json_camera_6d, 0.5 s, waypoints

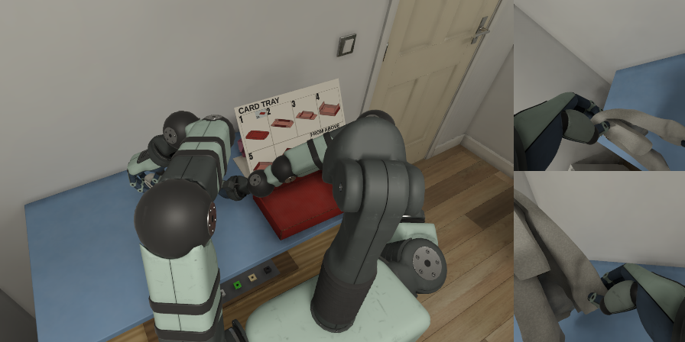R -173 90 914, -72 69 6, -53 -60 60, 0, tips 14 36 103, 18 48 105, 4 48 105, -11 42 103. L -234 26 761, -3 67 74, 99 9 -4, 0, tips 14 -37 102, 18 -48 104, 3 -47 104, -10 -45 102. Base. Camera 911, 0 -71 -71
{"right": {"position": [-0.173, 0.090, 0.914], "rotation": [-0.447, -0.397, -0.802, -0.533, -0.601, 0.595], "gripper": 0.000, "thumb": [0.014, 0.036, 0.103], "index": [0.018, 0.048, 0.105], "middle": [0.004, 0.048, 0.105], "ring": [-0.011, 0.042, 0.103]}, "left": {"position": [-0.234, 0.026, 0.761], "rotation": [0.097, -0.735, 0.671, 0.995, 0.091, -0.044], "gripper": 0.000, "thumb": [0.014, -0.037, 0.102], "index": [0.018, -0.048, 0.104], "middle": [0.003, -0.047, 0.104], "ring": [-0.010, -0.045, 0.102]}, "base": [0.000, 0.000, 0.000]}

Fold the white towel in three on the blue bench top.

{"right": {"position": [-0.143, 0.073, 0.910], "rotation": [-0.568, -0.245, -0.786, -0.558, -0.587, 0.586], "gripper": 0.000, "thumb": [0.015, 0.050, 0.097], "index": [0.017, 0.036, 0.100], "middle": [0.004, 0.042, 0.103], "ring": [-0.011, 0.043, 0.103]}, "left": {"position": [-0.231, 0.032, 0.773], "rotation": [0.408, -0.703, 0.583, 0.913, 0.311, -0.264], "gripper": 0.000, "thumb": [0.014, -0.047, 0.097], "index": [0.017, -0.040, 0.101], "middle": [0.003, -0.045, 0.103], "ring": [-0.010, -0.045, 0.102]}, "base": [0.000, 0.000, 0.000]}
